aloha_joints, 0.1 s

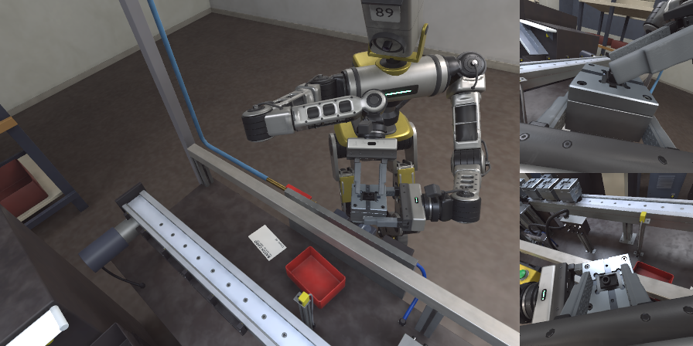R joints 108 46 -84 130 -121 102 92, 460 -178 355, 76 -19 -62, -25 -97 0, 42. L joints 51 -8 -29 68 -84 74 -61, 465 -176 296, -24 -97 -9, -97 24 0, 80. Torso joints 362. Camera 962 -363 967, -70 -9 -71, 4 99 -16
[0.897, -0.144, -0.514, 1.184, -1.462, 1.299, -1.070, 0.73, 1.889, 0.796, -1.474, 2.262, -2.106, 1.773, 1.599, 0.38, 0.362]

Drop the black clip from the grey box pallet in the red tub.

[0.895, -0.144, -0.513, 1.189, -1.457, 1.297, -1.070, 0.63, 1.880, 0.796, -1.479, 2.268, -2.117, 1.770, 1.606, 0.38, 0.362]
